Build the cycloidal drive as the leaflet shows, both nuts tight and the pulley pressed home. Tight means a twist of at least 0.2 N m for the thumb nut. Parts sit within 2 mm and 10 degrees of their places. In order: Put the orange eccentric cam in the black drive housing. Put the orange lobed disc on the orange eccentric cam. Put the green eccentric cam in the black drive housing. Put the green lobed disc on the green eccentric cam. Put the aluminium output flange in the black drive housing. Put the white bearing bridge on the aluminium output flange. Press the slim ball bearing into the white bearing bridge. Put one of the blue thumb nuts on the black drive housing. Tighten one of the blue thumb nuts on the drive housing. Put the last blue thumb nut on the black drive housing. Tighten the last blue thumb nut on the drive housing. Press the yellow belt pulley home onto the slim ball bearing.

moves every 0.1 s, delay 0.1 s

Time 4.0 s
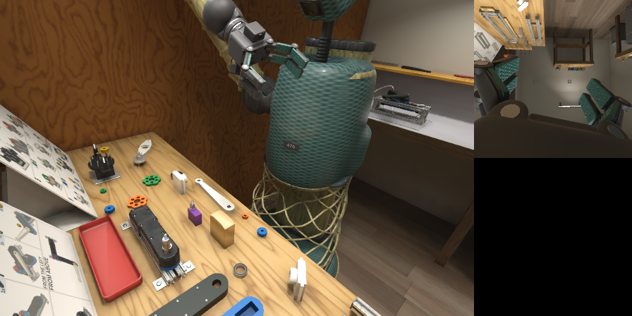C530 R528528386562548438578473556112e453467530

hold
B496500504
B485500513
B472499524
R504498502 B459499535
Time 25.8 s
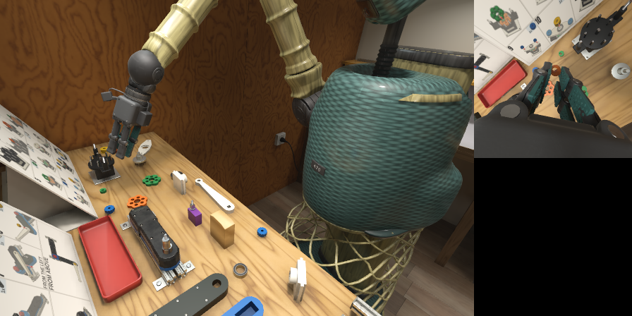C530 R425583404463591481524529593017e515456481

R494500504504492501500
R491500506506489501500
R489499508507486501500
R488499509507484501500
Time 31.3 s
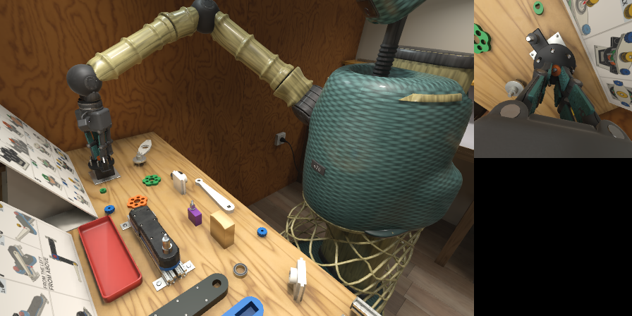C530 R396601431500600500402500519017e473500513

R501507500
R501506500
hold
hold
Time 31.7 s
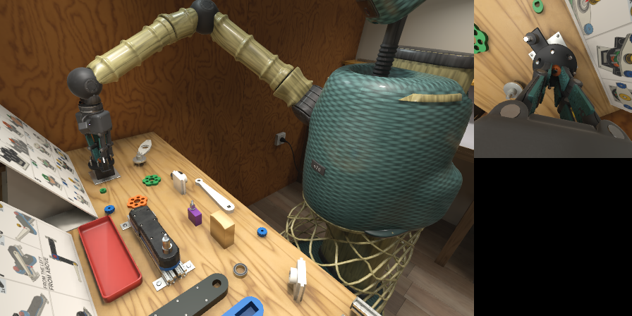C530 R396603431500600500402500518017e472501513

hold
R501501500500500500510
R500500500500500500507
hold
R500500500
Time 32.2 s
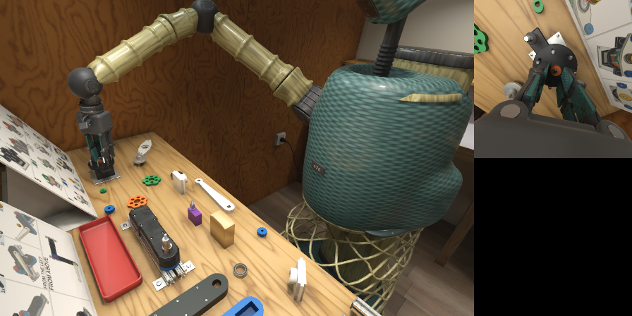C530 R396603431500600500402500518026e472501513

hold
hold
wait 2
R500494500
R500486500e502498503
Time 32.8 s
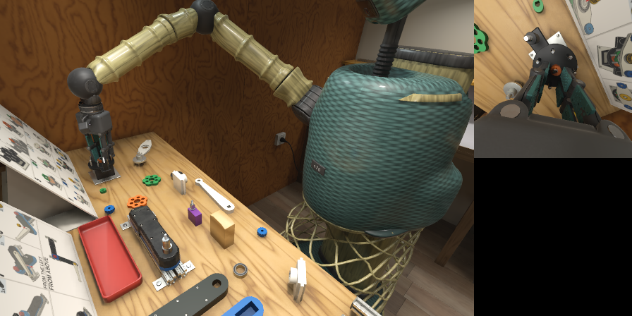C530 R396603431500600500402500518024e472501513

R501472499500499500500e506493504
R502460498500498501511e510487504
R508455492499493505500e515482507
R516458485498488508516e519481511
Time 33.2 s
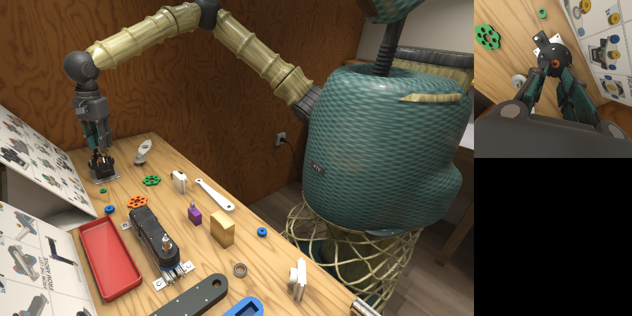C530 R397590431498600499401499516034e475498515

R524467478497485511500e519481511
R528476473497485512509e518482509
R531486470497486512500e516483505
R532494468498486512510e514485500
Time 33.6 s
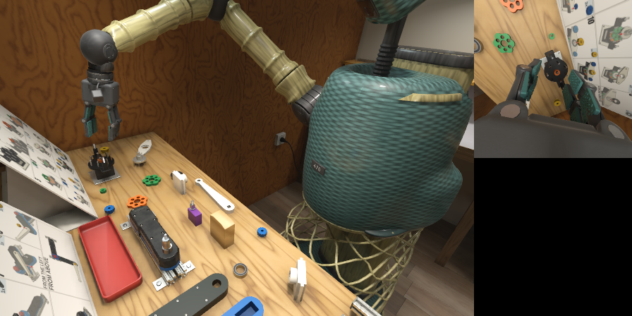C530 R407577421483598493402482495052e483489519

R534501465499486512500e511486494
R535507464499485509508
R534515465502485502500
R532522468506485495500
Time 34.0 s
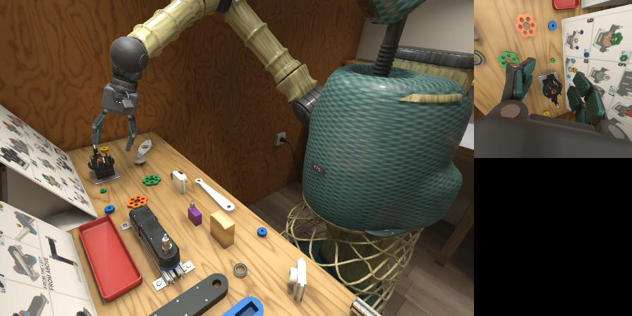C530 R422578406470594487409467474070e488483516

R527528471508486491500e480511471
R523530475508487489500
R518534481507487488500
R515538484506487488500
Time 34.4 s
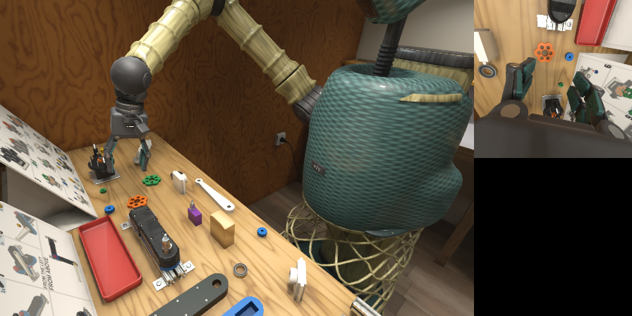C530 R433590395485599493413483453070e481486504

R509537490505488490500
R505533494504490493500e481524487
R503523498502493495500
R502515500501495497500
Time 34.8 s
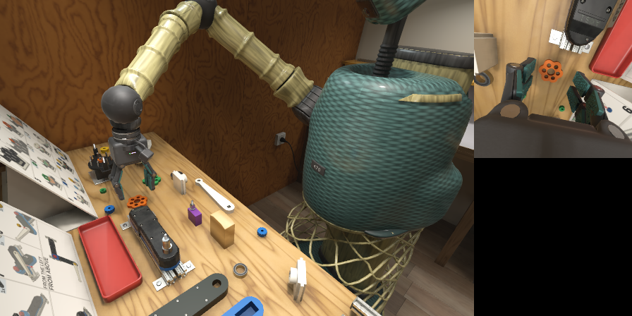C530 R437606391498600499421498438070e472496495

R501506500
R500502500
R500500500
R500500500
hold
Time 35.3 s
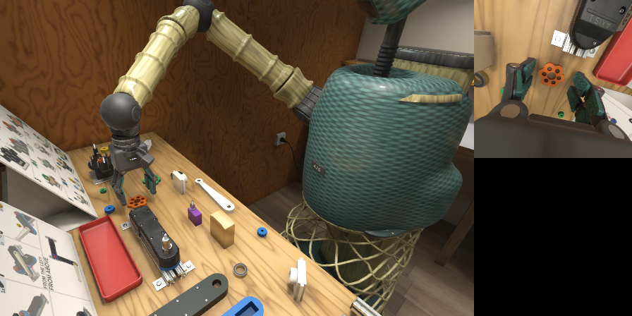C530 R437608391500600500423500436070e470499494

hold
R500503500
R501508500
R501513499
R500516499
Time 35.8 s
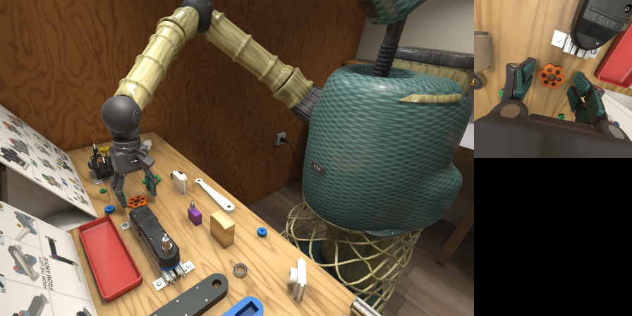C530 R437611391500600500423500436070e469499493

R500514500
R501509500
R501503500
R500501500
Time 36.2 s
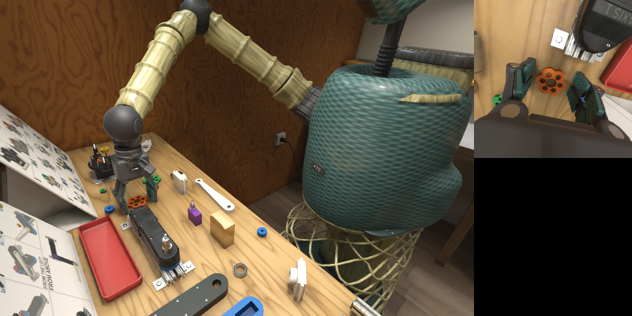C530 R437616391500600500423500436070e468501491

R500500500500500500460
R500500500500500500460
R501500499500500500460
R501500499500500500490
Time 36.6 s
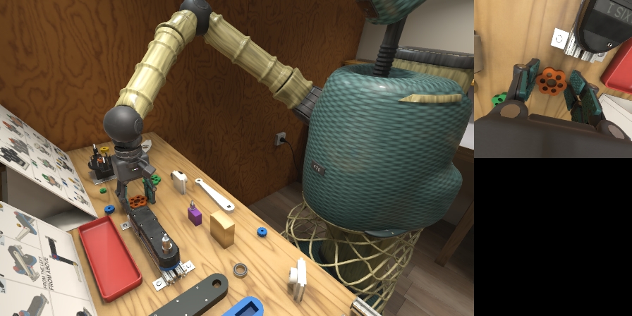C530 R437616391500600500423500436057e468501491

R500500500500500500490
R500500500500500500490
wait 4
R500493500
R500485500e503496506
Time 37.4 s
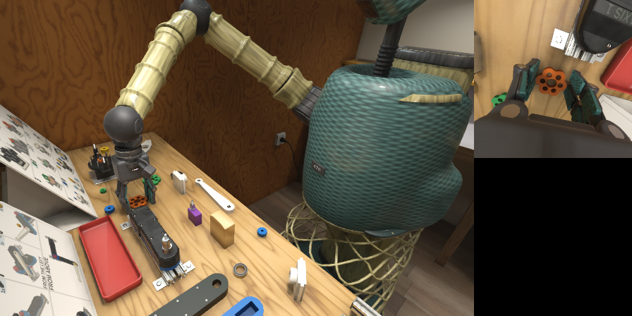C530 R437616391500600500423500436057e468501491

R497472503499500503500e508489513
R492463507497500507500e515482520
R486456513495500512500e521477529
R479455518493500515500
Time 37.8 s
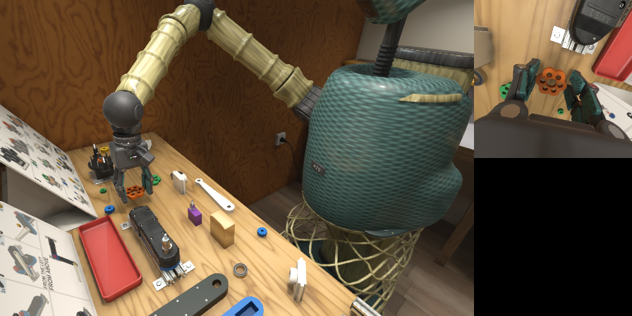C530 R435605392495600497423495436057e472496497

R473458522493500516500
R469463526494500515500
R466470529498500508500e511498530
R462477531502501500500e501509523
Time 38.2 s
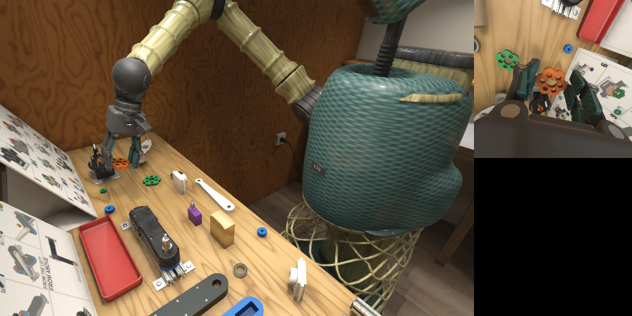C530 R425587401473595487427471438057e481488512

R460488533505501492500e491517512
R460498534507500486500e484521503
R462510533507500484500e480524495
R467521530507500485500e479525490
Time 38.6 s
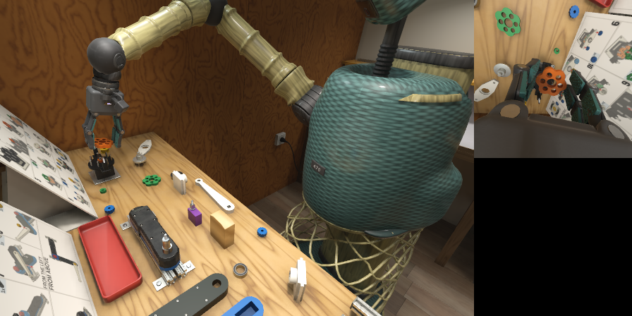C530 R408581416482598493425482436057e478495519

R478529521505500489500
R489530511503500494500
R496523503502500498500
R500513500
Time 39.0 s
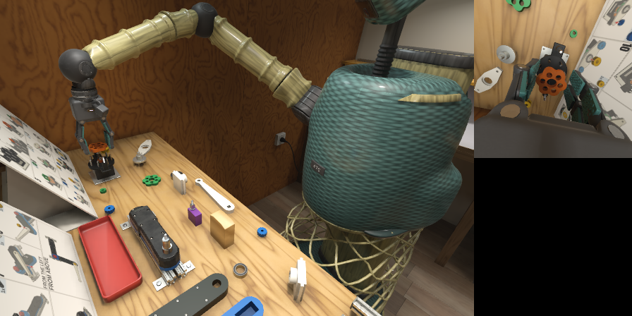C530 R397592425500600499423499436057e471504515

R501506499
R501503500
hold
R500501500
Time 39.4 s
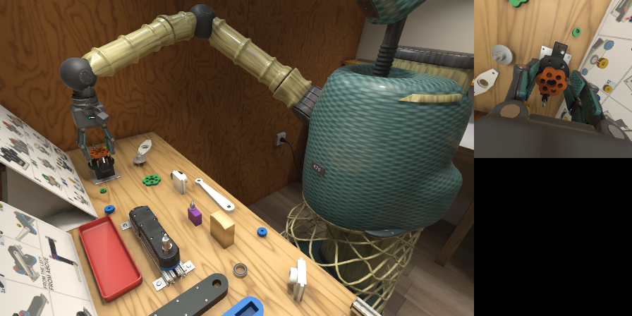C530 R397596425500600500423500436057e470506514

hold
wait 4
R501499499
hold
hold
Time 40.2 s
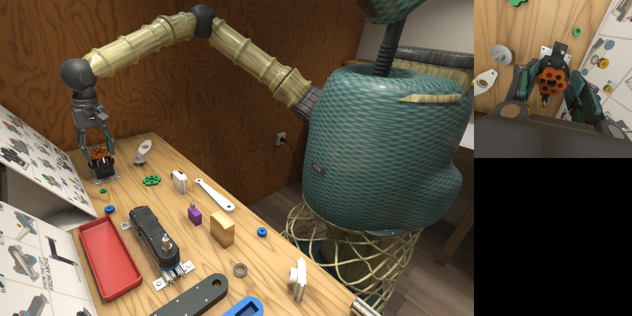C530 R397596425500600500423500436057e470506514

hold
R501501500
R501503500
R501504500
R501504499
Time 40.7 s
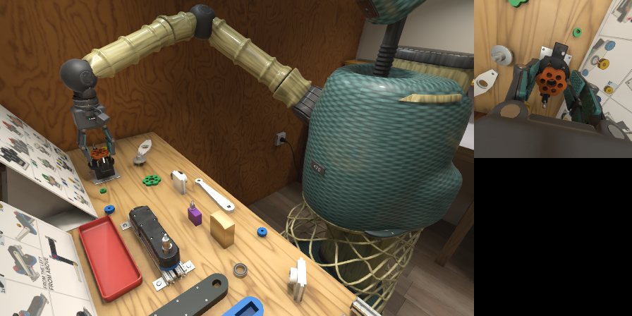C530 R397597425500600500423500436057e470506514

R500503499
R500502500
R501503500
R501504499
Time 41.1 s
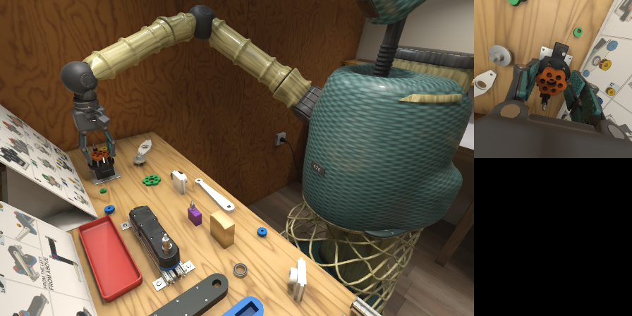C530 R397598426500600500423500436057e470506514

R501503499
R501502499
R501501499
hold
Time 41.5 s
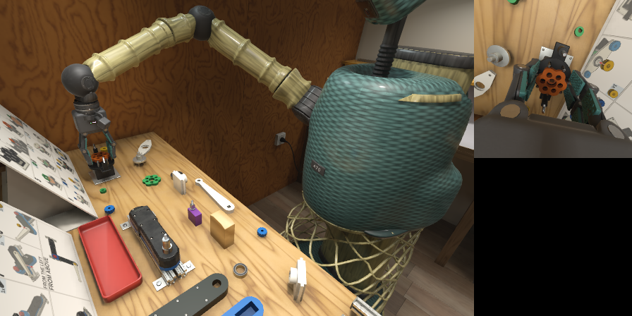C530 R397600426500600500423500436057e469507514

hold
hold
R501500499
R500501499
R500502499
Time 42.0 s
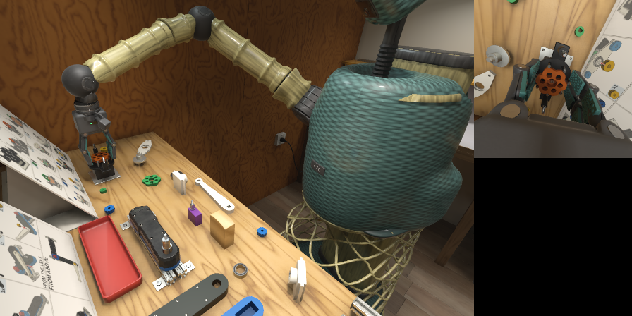C530 R397600426500600500423500436057e469507514

R500502499
R501502500
R501503500
hold
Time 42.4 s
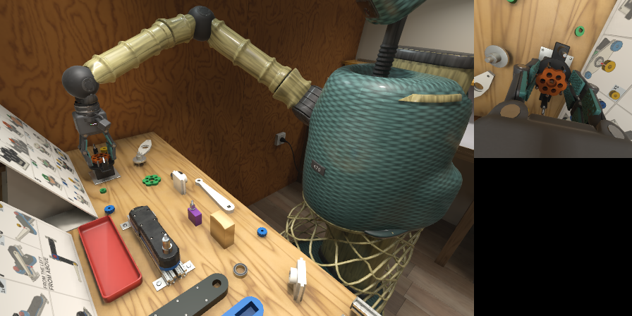C530 R397601426500600500423500436057e469507514

R501505500
R501506500e497506503
R500507500
R500509500
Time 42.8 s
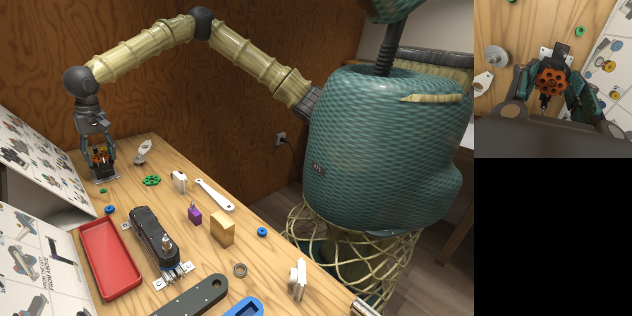C530 R397601426499600501423500436057e469507514

R500510500
hold
hold
hold
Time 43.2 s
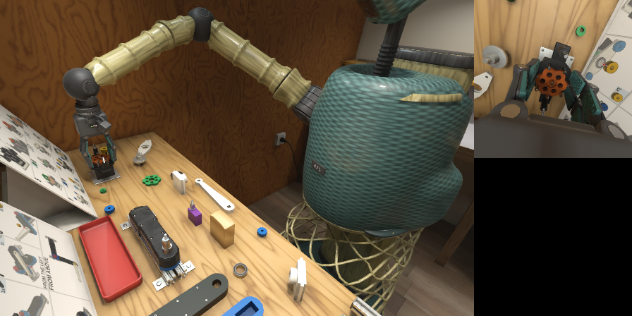C530 R397603426500600500423500436057e468508514

hold
R501501499500501500510
R501500500500501500507
hold
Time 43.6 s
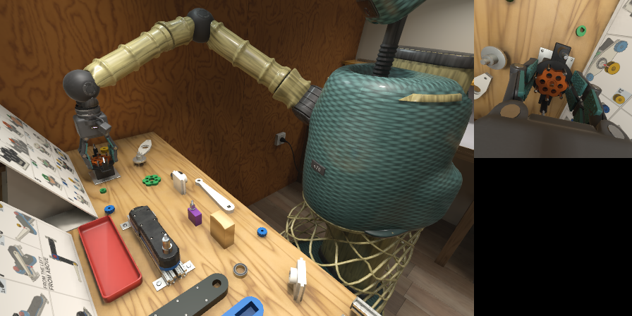C530 R397604425500600500423500436067e468509514

hold
R500499499
hold
hold
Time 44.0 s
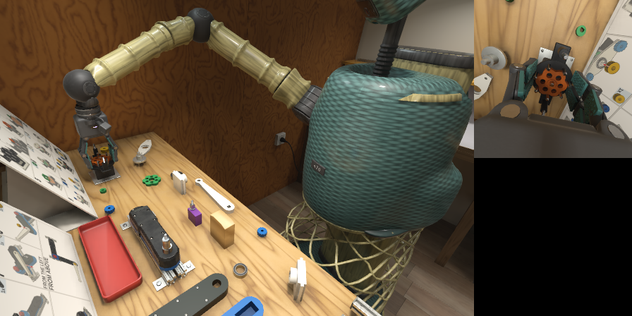C530 R397603425500600500423500436064e468508514

hold
R501494500
R500488500
R500478500
R500471499499500501487
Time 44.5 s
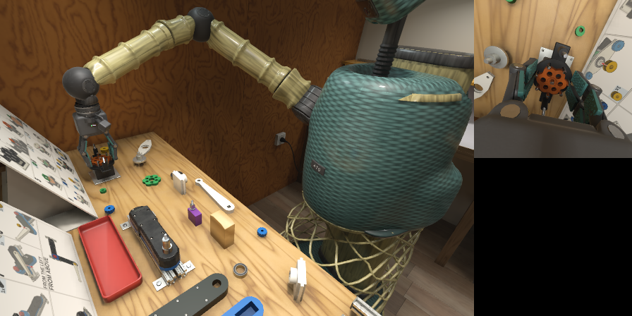C530 R397601426500600500423500436064e469507515

R500471499498500505500
R500476500497500510477e513489515
R499482500496500514500
R499486500495500515492
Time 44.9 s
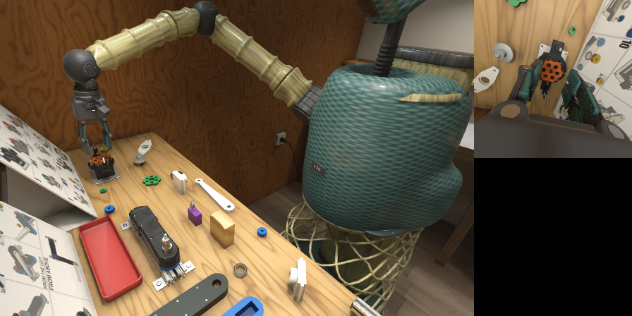C530 R397590425492600497423492437040e473502518

R500487499496500515500
R500488499496499515500
R500489499496499513500
R499491499497500510500
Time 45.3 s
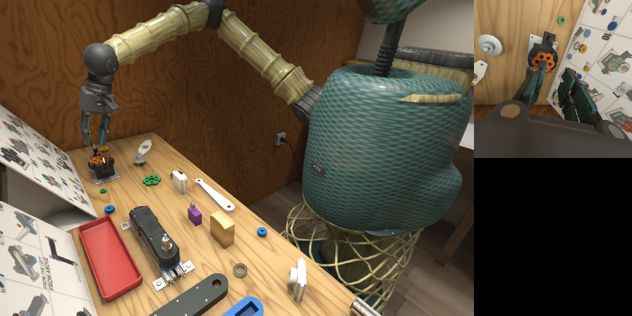C530 R396584425470595491427471437032e480497525

R499494500498500507500e505497507
R500495499499500504500e503499506
hold
hold
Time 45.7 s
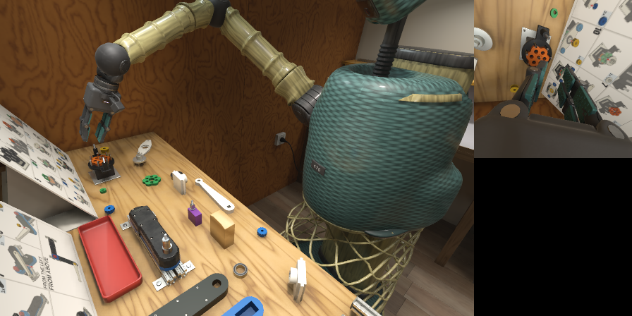C530 R396581425460591488431461438032e483495528

R501500499500500500500
hold
B499500500
B490500500
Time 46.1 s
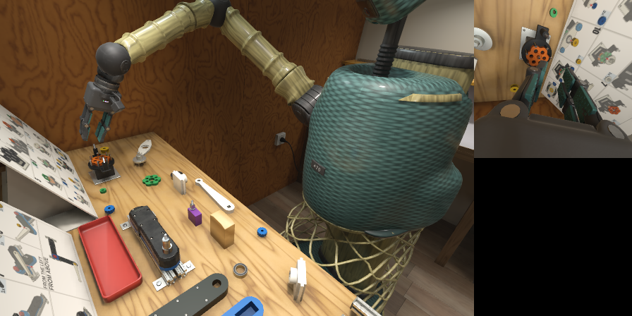C530 R396581425460591488431461439032e483495528

B476500500
B462500500
B454500500
B455500500
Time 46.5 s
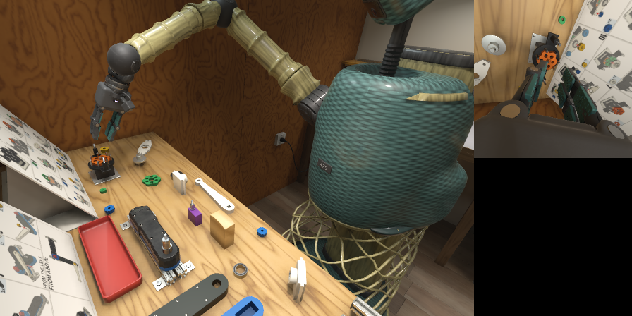C530 R405581429460591488431461439032e492495532

B463500500
B477500500
R498502499500500500500
R498502498
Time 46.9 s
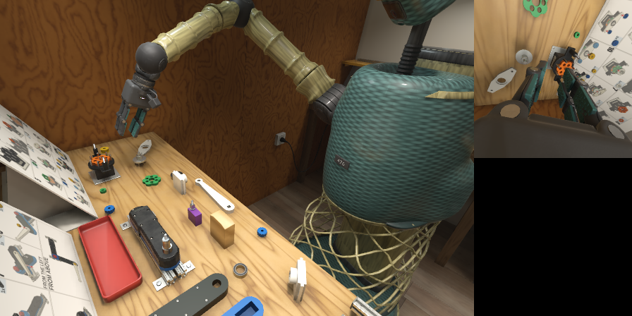C530 R419580436459590488431461439032e506495538

hold
hold
hold
hold
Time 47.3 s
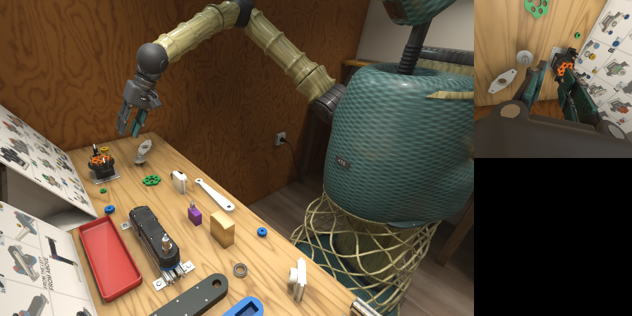C530 R420581436459590488431461439032e506495539

hold
hold
hold
R499500494500500499500
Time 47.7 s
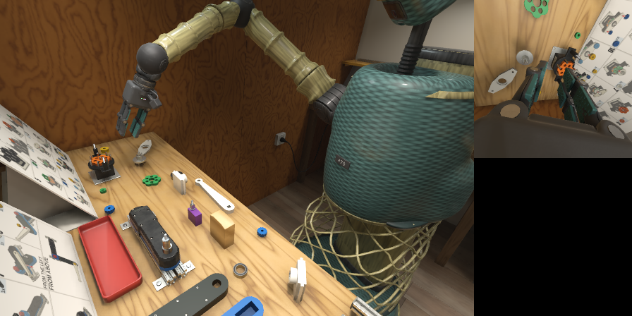C530 R419581436459591488431461439032e506495539

R497502486500501497500
R495505474500501496500
R494507463499502495500
R494511454498502497500e481505459
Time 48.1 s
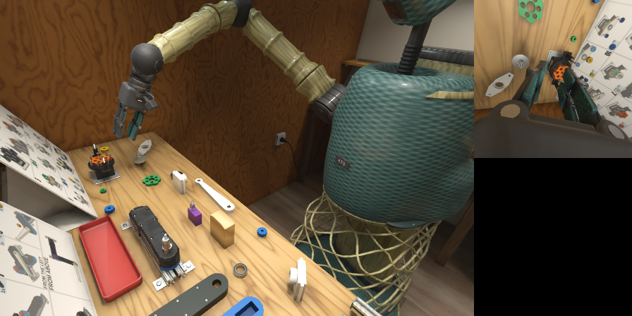C530 R418582430463592488429463439032e503495532

R493515451498502498500e481507456
R491519453501503493500e478514450
R489522458504503487500
R487528468505502484500
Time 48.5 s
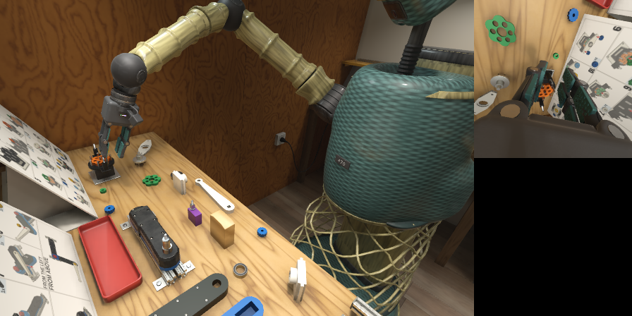C530 R415588410469595489424469443032e494498512

R487531479505502484500
R490531490504503486500
R494529495504502489500
R498522498503501493500
